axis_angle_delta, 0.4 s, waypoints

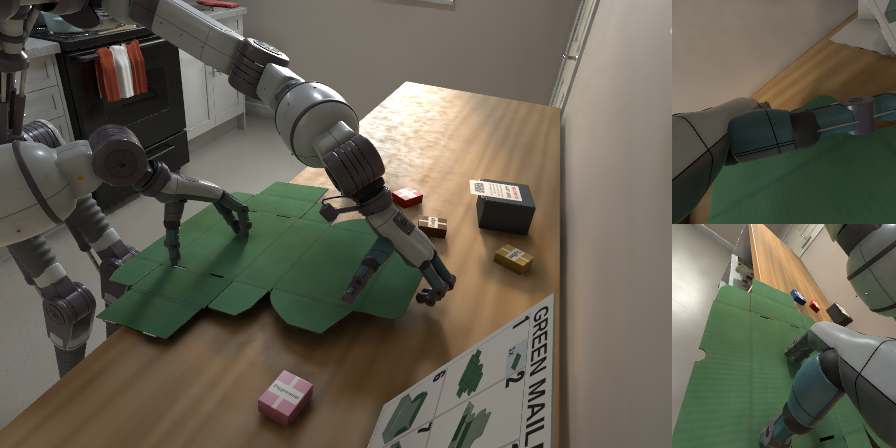R 581 -124 871, 17 1 -99, 49 86 10, 119, tips 22 -10 152, 30 130 154, 6 130 155. L 972 -92 859, 0 5 -100, -100 4 0, 74, tips 150 -8 72, 33 -101 130, 7 -105 138. Base. Camera 1086 -780 1416, -29 80 -52, 92 38 7

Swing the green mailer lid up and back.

right position: 0.1 0.0 -0.3; rotation: 0.90 -0.43 0.08 0.3; gripper: 11.7; thumb: 0.0 0.3 0.1; index: 0.0 0.0 0.0; middle: 0.0 0.0 0.0
left position: -3.3 -0.4 0.2; rotation: -0.17 0.97 -0.18 0.1; gripper: 7.4; thumb: 0.0 0.0 0.0; index: 0.0 0.0 0.0; middle: 0.0 -0.1 0.0
base: 0.0 0.0 0.0
